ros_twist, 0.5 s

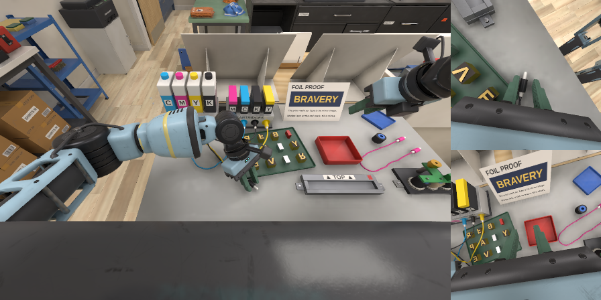R 491 -366 204, 50 0 -86, 0 -100 0, 32. L 359 -82 18, -35 -36 -87, -72 69 0, 27. Base. Head 0 54. Camera 149 0 492, 58 0 -81, 0 -100 0

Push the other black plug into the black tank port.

right_twist: {linear: {x: 0.000, y: 0.000, z: 0.000}, angular: {x: 0.00, y: 0.00, z: 0.00}}
right_gripper: {position: 0.032}
left_twist: {linear: {x: -0.002, y: 0.023, z: -0.004}, angular: {x: 0.00, y: 0.00, z: 0.00}}
left_gripper: {position: 0.027}
cmd_vel: {linear: {x: 0.000, y: 0.000}, angular: {z: 0.000}}
head: {pan: 0.00, tilt: 0.00}
